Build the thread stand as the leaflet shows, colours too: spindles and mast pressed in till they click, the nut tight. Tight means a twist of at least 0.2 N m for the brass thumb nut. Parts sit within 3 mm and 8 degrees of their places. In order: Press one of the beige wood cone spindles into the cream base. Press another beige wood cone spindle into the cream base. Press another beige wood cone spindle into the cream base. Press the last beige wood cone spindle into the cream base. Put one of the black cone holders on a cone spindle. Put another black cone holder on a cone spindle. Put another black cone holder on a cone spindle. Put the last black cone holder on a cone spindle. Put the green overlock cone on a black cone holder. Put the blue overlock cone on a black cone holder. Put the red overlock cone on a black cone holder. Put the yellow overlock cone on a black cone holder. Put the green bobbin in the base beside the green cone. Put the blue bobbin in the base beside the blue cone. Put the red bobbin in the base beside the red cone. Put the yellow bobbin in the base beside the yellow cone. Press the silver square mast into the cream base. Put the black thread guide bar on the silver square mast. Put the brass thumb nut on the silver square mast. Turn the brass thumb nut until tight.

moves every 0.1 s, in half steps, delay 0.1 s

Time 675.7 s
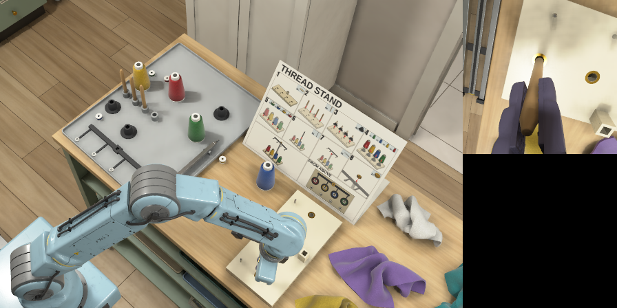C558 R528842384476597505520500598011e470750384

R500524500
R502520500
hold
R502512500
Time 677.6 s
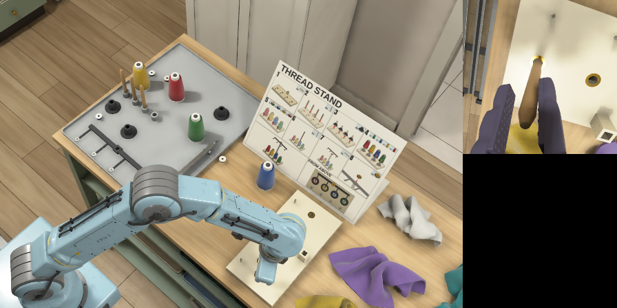C558 R528843384476597505520500598024e470751384

R495440509
R489442518500504500500
R479454534500510500500
R466470554500514500500
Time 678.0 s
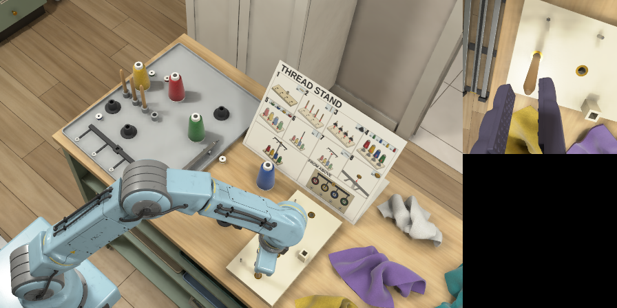C558 R527831387477597505521500598024e465746385

R455484572500520502500
R449494585500524502500
R446500590500524500500
R444500594500524500500
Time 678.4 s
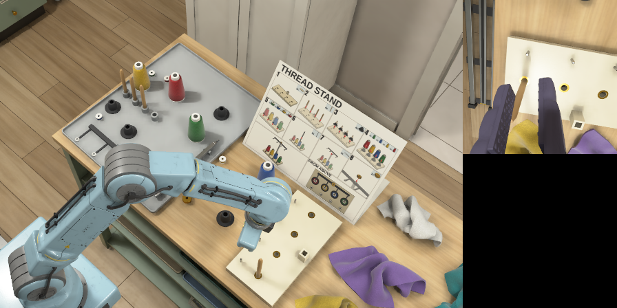C558 R518827402477597508535500594024e457740391

R446498594500524500500
R446498594500524500500
R446498592500524500500
R446498590500526500500
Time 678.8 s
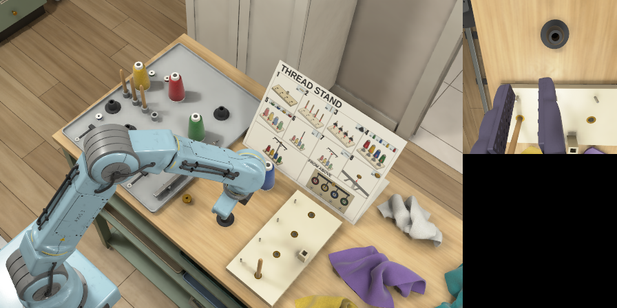C558 R505827422480597512552500585024e447736399

R445496588502526500500
R444496590502524502500
R444498592500524502500
R444498594500524500500
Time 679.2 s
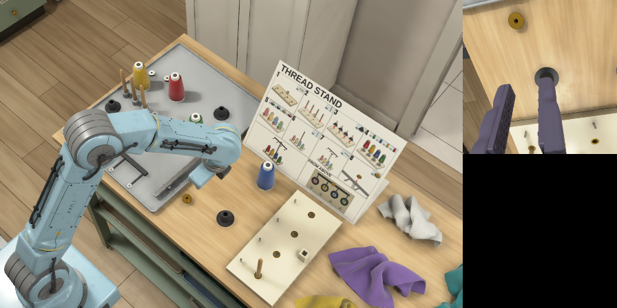C558 R493826442482597516568500574024e438734406

R442496592500524500500
R444496592500526500500
R446498590500524500500
R444500592502524500500
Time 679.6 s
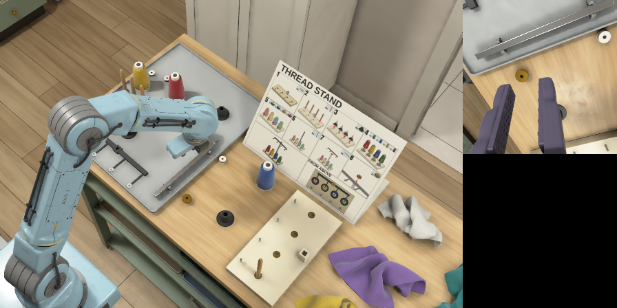C558 R481825463486597519581500559024e429734414

R446500590502526500500
R444500592500526500500
R446498592500524500500
R448498590500524500500
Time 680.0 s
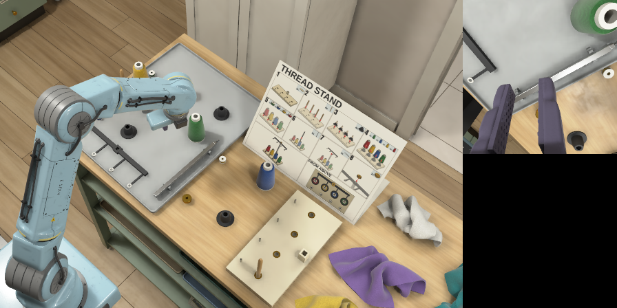C558 R468825483490597522591500543024e421736424

R446498594502524500500
R445498596502526500500
R446498592500524500500
R447500584500522500500
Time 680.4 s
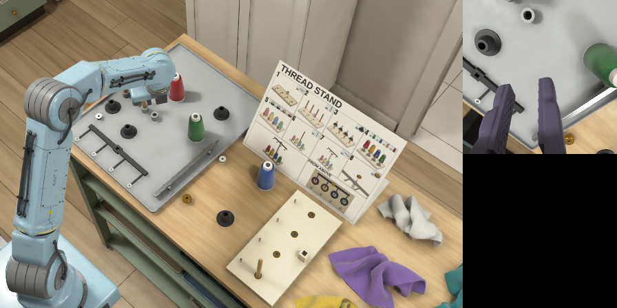C558 R456825504494597523597500524024e412742434

R453502572502520500500
R465502556502516500500
R478506538500510500500
R486514525500506500500
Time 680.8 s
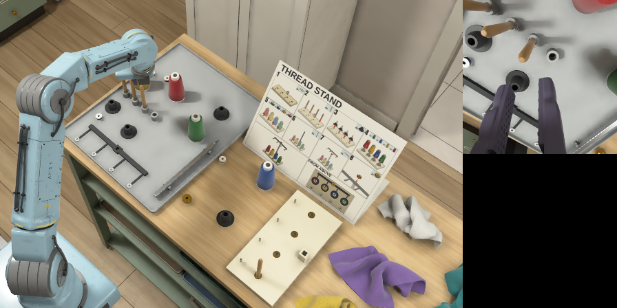C558 R446825519497597524600500510024e405749443

R492520513
R497522505
R500518500
R500508500
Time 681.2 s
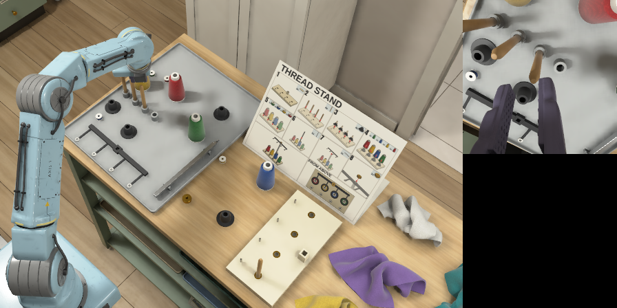C558 R444829523498597524600500507024e403752446

hold
hold
R502526500
R502550498
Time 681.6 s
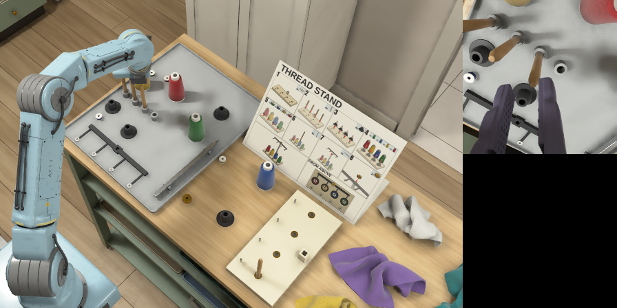C558 R444830523498597524600500507024e404752446

R502558498500502500500
R500552498
R498542498
R496526501
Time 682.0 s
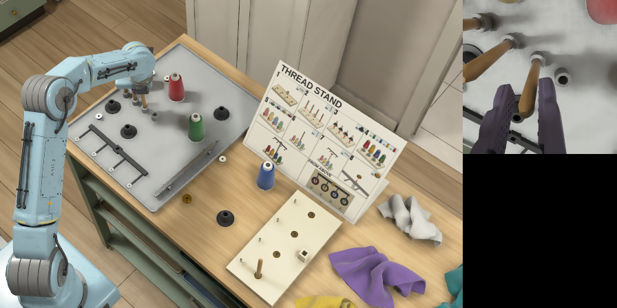C558 R444843523498597524600500506024e404756449

R498512500
hold
hold
hold
R500500500500500500476
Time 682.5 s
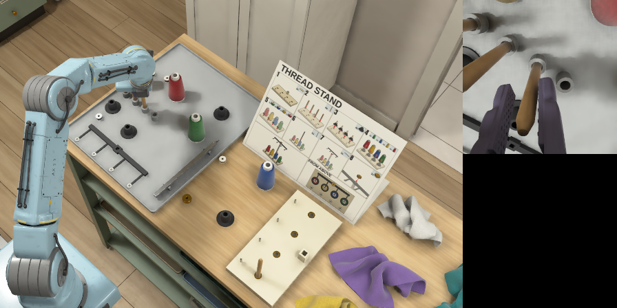C558 R443845523498597524600500506024e404757450

hold
hold
hold
hold
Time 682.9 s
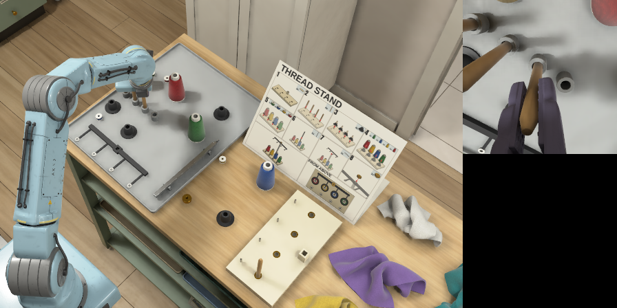C558 R443845523498597524600500506011e404757450

hold
R502488500
R502468500
R502458500
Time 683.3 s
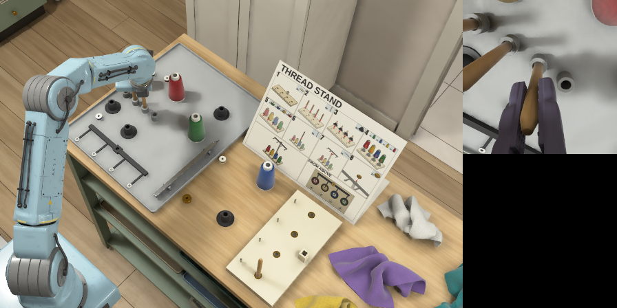C558 R443844523498597524600501506011e404757450

R502464500
R500478500
hold
R500498500
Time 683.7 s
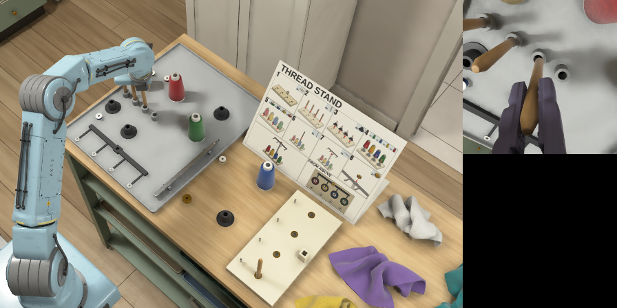C558 R444837523498597524600500506011e404754448

hold
hold
R515494481
R532488460
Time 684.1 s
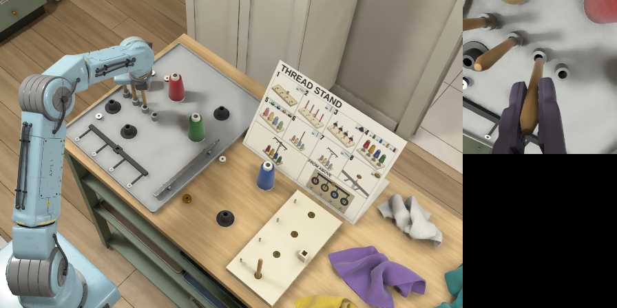C558 R444836522498597524600500506011e404754448

R551488437
R560494423
R567498414
R567498414
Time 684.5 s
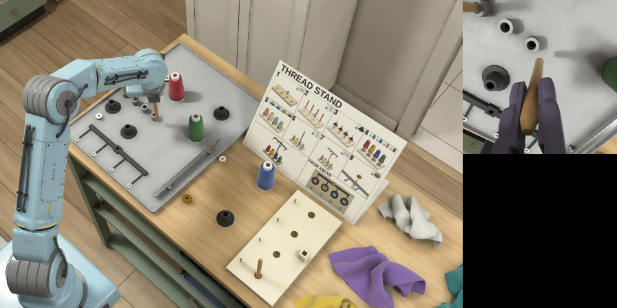C558 R456834508498597525600500506011e409748441

R567498416
R569496414
R565496414
R565498412
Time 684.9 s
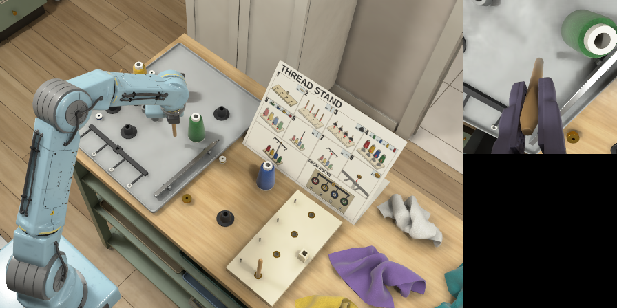C558 R471834489498597525600500506011e418742432

R569498412
R567498416
R567498416
R565498416
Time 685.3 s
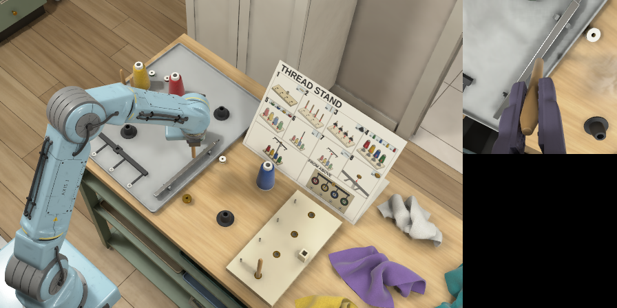C558 R486833470498597525600500506011e427739424

R567498416
R568498418
R567498416
R567498414
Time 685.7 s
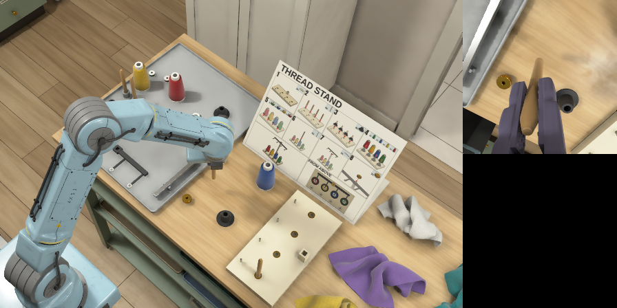C558 R501833451498597524600500506011e436738417

R565498416
R567498416
R569496414
R567498416
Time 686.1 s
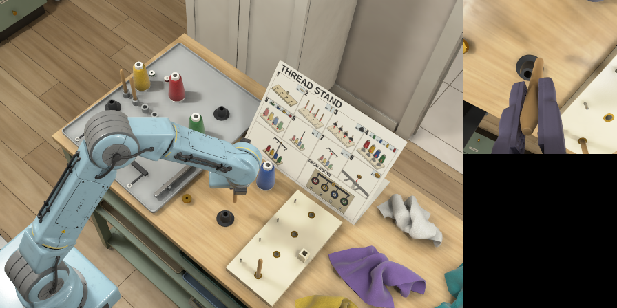C558 R516832432498597524600500506011e447740409

R567500416
R567502416
R567504416500500498500
R566508418
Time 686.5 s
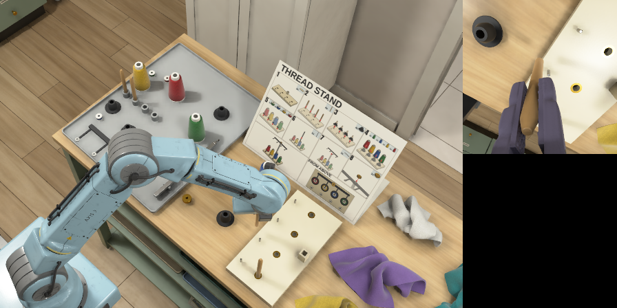C558 R531832414498597524600500506011e458745401

R555516428
R543524442
R525528466
R510526488
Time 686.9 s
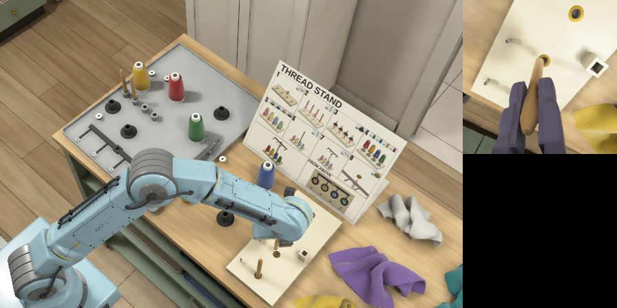C558 R542836399499597524600500506011e468752394

R500516502
hold
R500500500
hold
R500502500
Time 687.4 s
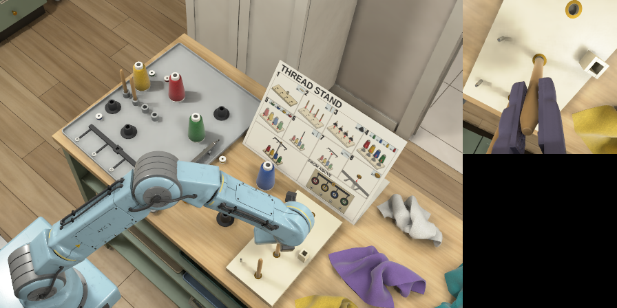C558 R542839399499597524600500506011e470754394

R500508498
R500516498
R500522498498500502500
R500524498
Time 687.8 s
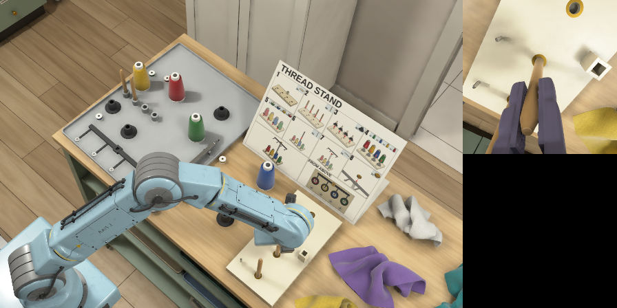C558 R542842399499597524600500506011e471754394

R500522500500500500500
R500520498
hold
hold
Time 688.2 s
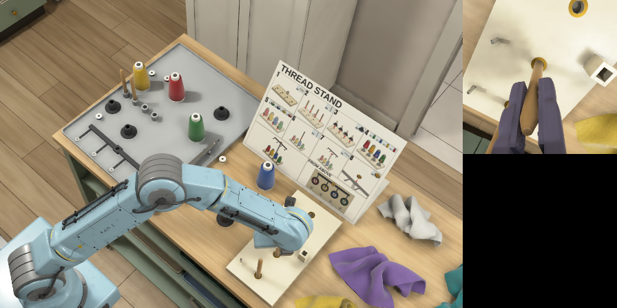C558 R542845398498597524600500506011e472756394

R500502500
R500496500
hold
R502494498
hold
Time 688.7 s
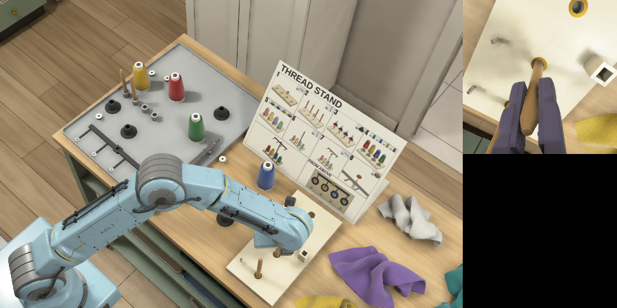C558 R542845399498597524600500506011e472756394

hold
R500494498500500500514
R500494498500500500513
hold
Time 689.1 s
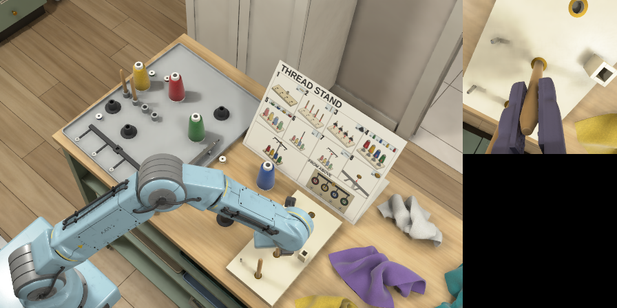C558 R542845398498597524600500506014e472756394

R500502500498500500500
R500500502
R502488502
R506476501
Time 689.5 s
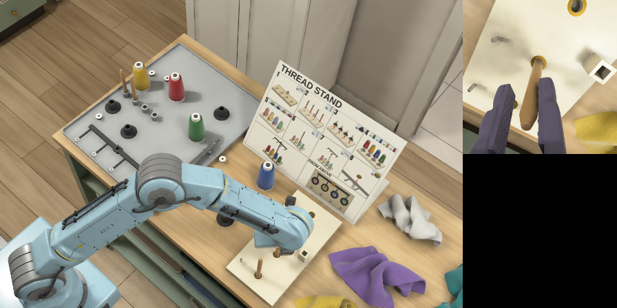C558 R543844398498597524600500506024e472756394

R504458499
R500442500
R496436503
R495442507
